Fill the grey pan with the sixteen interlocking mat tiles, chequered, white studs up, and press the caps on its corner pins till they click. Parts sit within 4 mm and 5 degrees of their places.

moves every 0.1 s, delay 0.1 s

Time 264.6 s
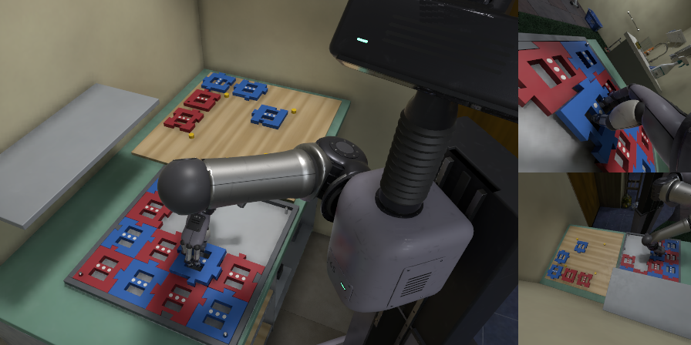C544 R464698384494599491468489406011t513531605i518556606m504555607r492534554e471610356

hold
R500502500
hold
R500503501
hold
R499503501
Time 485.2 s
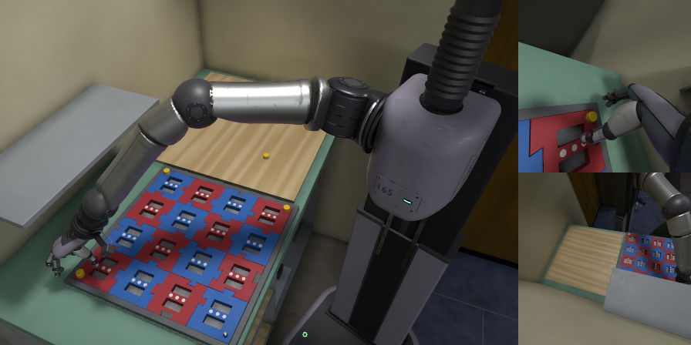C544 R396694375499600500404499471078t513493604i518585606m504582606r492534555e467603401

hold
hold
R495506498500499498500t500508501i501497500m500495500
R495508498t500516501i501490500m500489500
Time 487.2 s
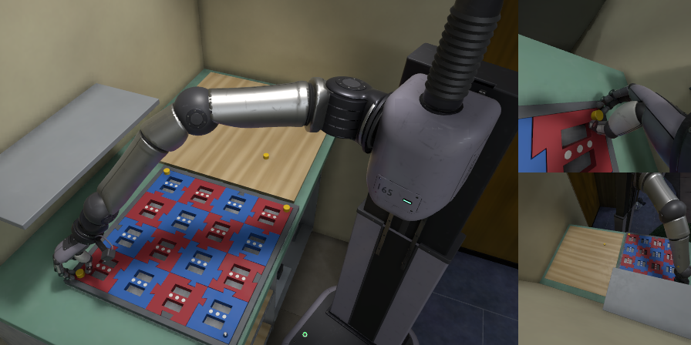C544 R396699375500600500405500470020t512520604i520554606m505553605r492534556e467608402

Rt501506499i499498499m500498499r500500499
Rt501509499i499497499m500498499r500500497
Rm500498499
Rt500506499r500500498
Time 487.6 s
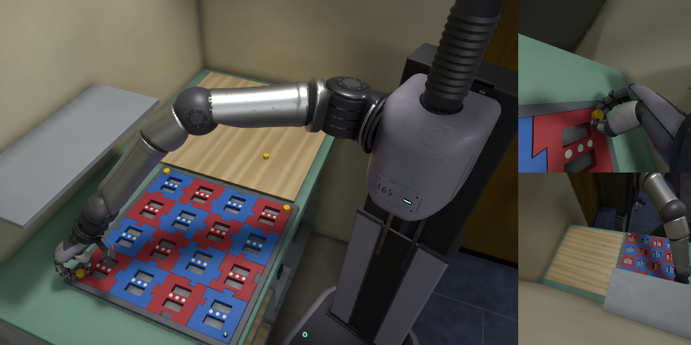C544 R396699375500600500405500470013t513525604i519551605m505551605r492534553e467608402

Rt500506498i500497499m500498499r500500498
Rm500497499r500500498
Rr500500498
Rr500500498
Rt500507499m500499500r500501498
R495504498
Rr500501499
hold
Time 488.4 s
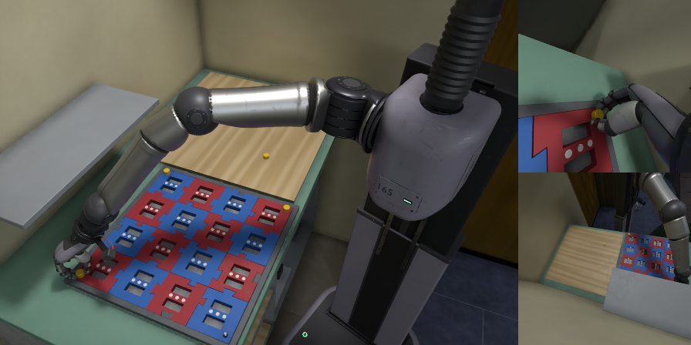C544 R396699375500600500405500470013t513525604i520550605m505550605r492535549e467608402

hold
R495503498
R494502498
hold
R495501499
Rt501507498m500498499
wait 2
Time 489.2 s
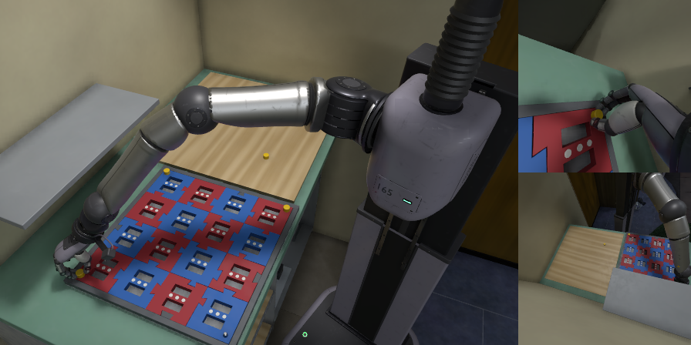C544 R396698375500600500405500470013t513525604i520550605m505550605r492535549e467607402

R495501498t501505499i500498500
R495499499t500502500i500499500m500499500
R495495499t500499500i500501500m500501500
R495492499t500498500i500502500m500503500
R496490498t500497500i500504500m500504500
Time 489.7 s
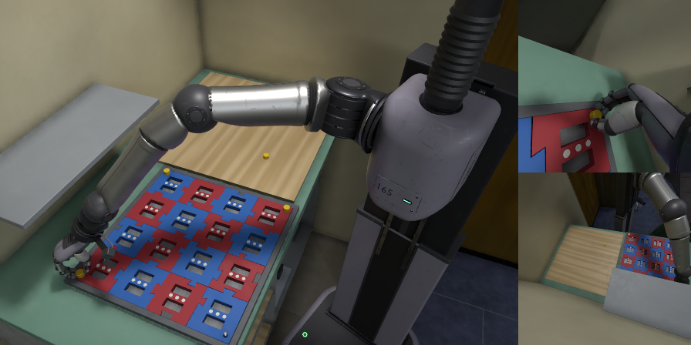C544 R396696375500600500405500470014t513524605i520551605m505551605r492535549e467605403

R496490499t500494500i500508500m500509500r500499502
R500493505500500499500i500507500r500499504
R505497513500501499500i500505500r500499505
R514500524499502499500i500503500
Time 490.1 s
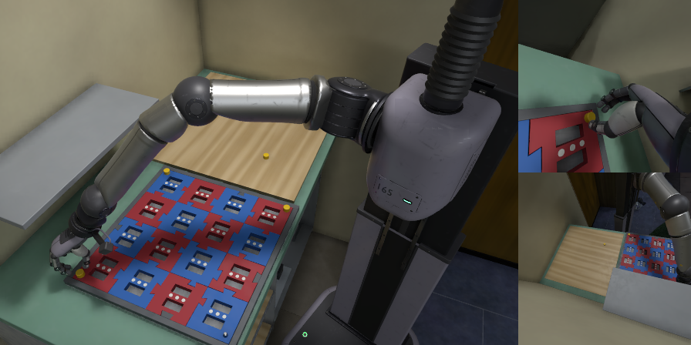C544 R396692376500600500405500470028t513519605i520558605m505559605r492534552e467601404

R520501532499504500500r500500503
R526500541499505500500
R529500546500506500500
R532501548500506500500
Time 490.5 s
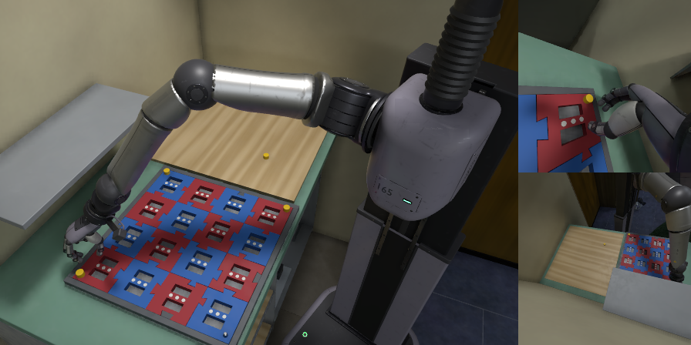C544 R404692386500600499403500474030t513518605i520561605m505560605r492534555e469592405

R535501547500506500500e510467499
R536501546500506500500e510470501
R537500546500506500500e509473504
R537501545499506500500e509476508
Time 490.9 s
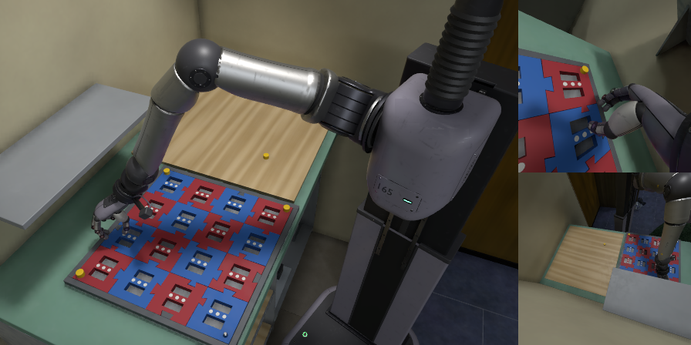C544 R416691402499600498402499481030t513518605i520561605m505560605r492534555e471584406

R538501545499505500500e508479510
R539502545499505500500e507483513
R539503546500506500500
R540503546500506500500
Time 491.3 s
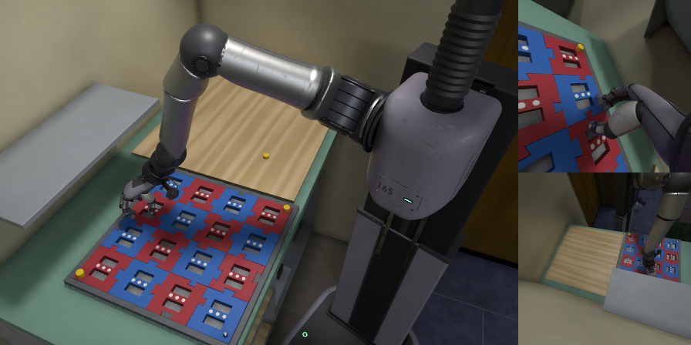C544 R427690415499600497401498486030t513518605i520561605m505560605r492534555e473581409

R541503545500506500500
R542503543500506500500
R542503541499506500500
R542504540499506500500
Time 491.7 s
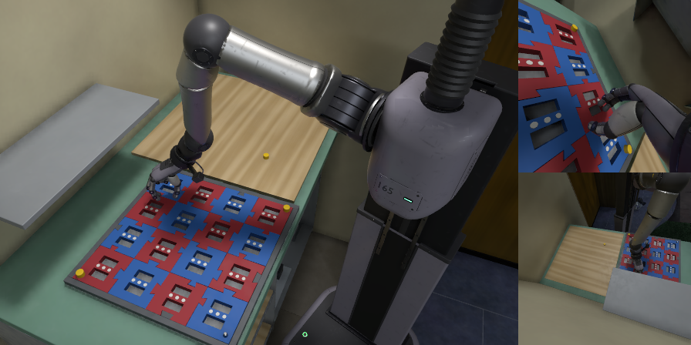C544 R442691431498600497400497494030t513518605i520561605m505560605r492534555e474579416

R542504539499506500500
R544504539500506500500
R546502539500506500500
R547502538500506500500
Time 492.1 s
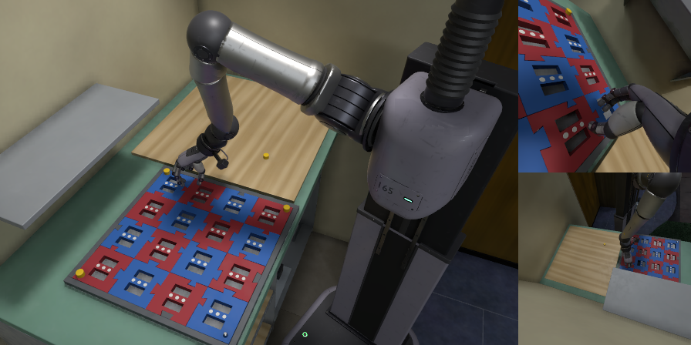C544 R457691444497600496400497501030t513518605i520561605m505560605r492534555e474581423

R547502537499506500500
R547502535499506500500
R547501535500506500500
R547501537500506501500
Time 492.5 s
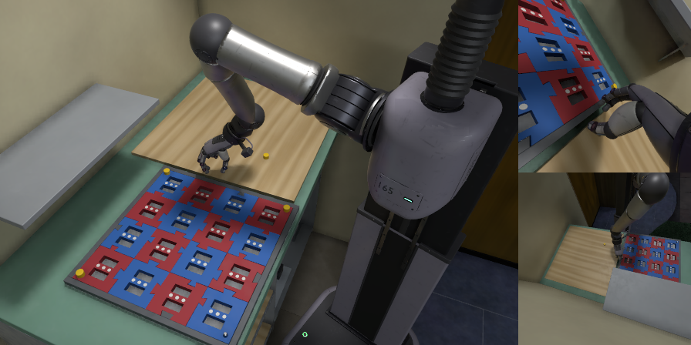C544 R472691456496600496400496507030t513518605i520561605m505560605r492534555e474586430

R547502538500506501500
R547503538500506501500
R546504536500507500500
R544504532500506500500
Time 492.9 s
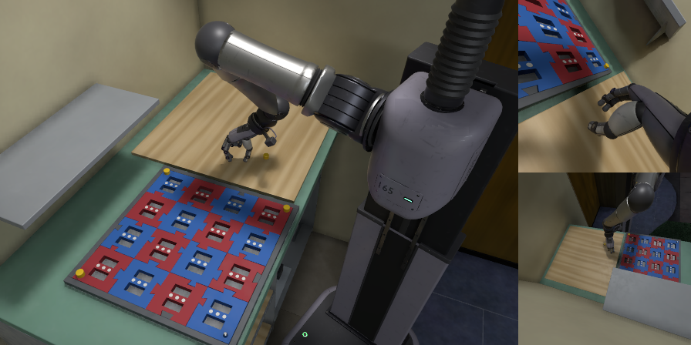C544 R488691468495600496401495514030t513518605i520561605m505560605r492534555e476595439

R542505528500506500500
R535505523500505500500
R527505518500504500500
R516505511
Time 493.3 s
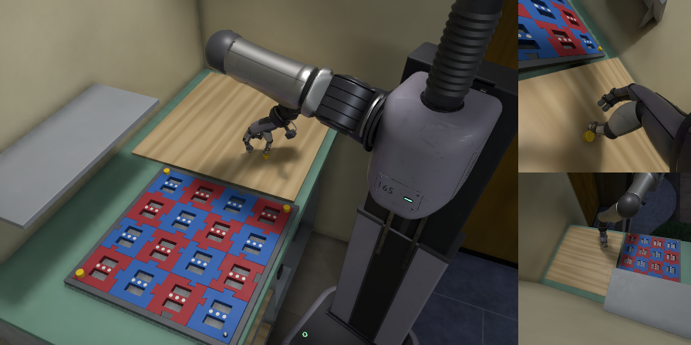C544 R502692477494600496402495521030t513518605i520561605m505560605r492534555e480602447

R508506506
R502506502
hold
R499504500
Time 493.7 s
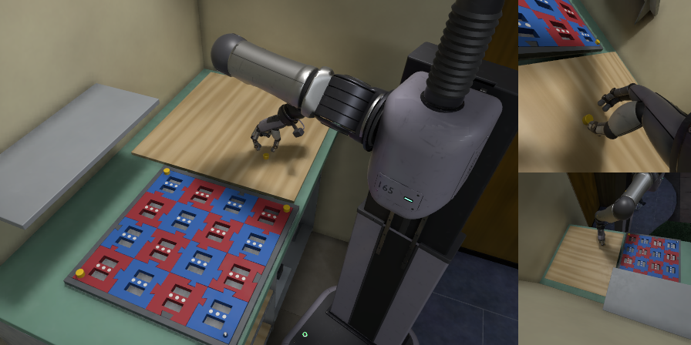C544 R505693479494600496403495522030t513518605i520561605m505560605r492534555e481604449

R498503500
hold
hold
hold
hold
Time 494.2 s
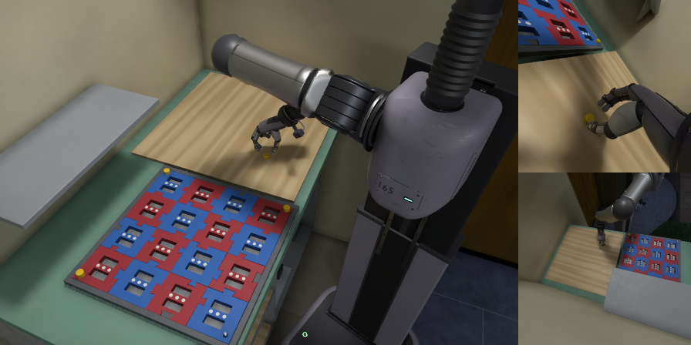C544 R505693479494600496403495522030t513518605i520561605m505560605r492534555e481604449

R499506500499500500500
R499510500
R499514500
R499516501
R500515500
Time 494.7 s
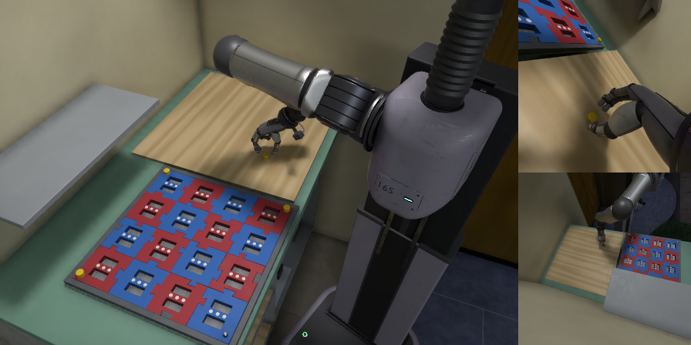C544 R505697480494600495403495522030t513518605i520561605m505560605r492534555e482606451

R499513500
hold
hold
hold
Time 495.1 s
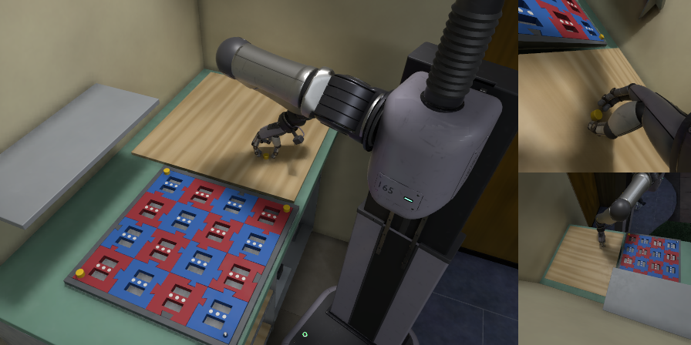C544 R505700480494600495403495522030t513518605i520561605m505560605r492534555e483607452

hold
R499503500t500505500i500497500m500497500
R499504501t500511500i500489500m500490500
Rt500505499i500499500m500499500r500500499
Rt500502500i500499500m500499500r499500500
Rt500501500i500499500m500499500r500500501
